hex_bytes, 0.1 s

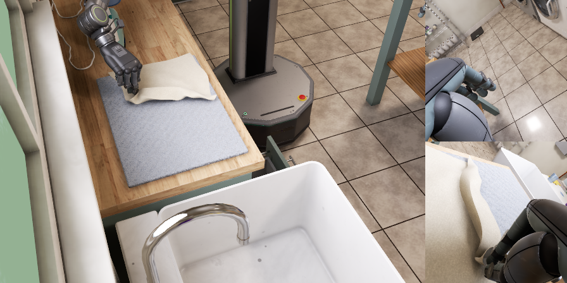R -290 980 1143, 0 98 -18, 79 -11 -60, 0, tips 17 46 148, 20 60 149, 7 54 74, -12 51 67, -26 50 61. L 705 873 1314, 0 100 0, -34 0 94, 114, tips 18 13 147, 25 -124 148, 5 -124 149, -15 -125 145, -33 -123 122. Camera 1879, -2 73 68, 100 3 0

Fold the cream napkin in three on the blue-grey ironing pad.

7F67E57D982480988CFFF800800800800800800800800800800800800800800800800800800800800800000800800800800800800800800800800800800800800800
